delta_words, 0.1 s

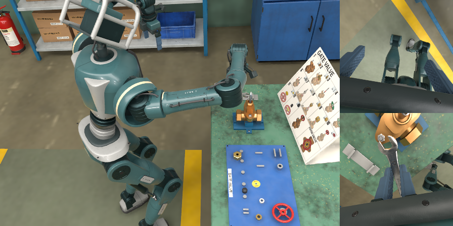R 198 1064 1125, 0 100 -4, -59 -4 -81, 14. L -165 909 1329, 0 100 0, 53 0 -85, 110. Base. Camera 1196, -7 72 69, 100 9 0

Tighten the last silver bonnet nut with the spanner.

R left 16 down 6 near 10 tipnear 1 ccw 9 tipleft 1 close 14 L right 0 B500500500
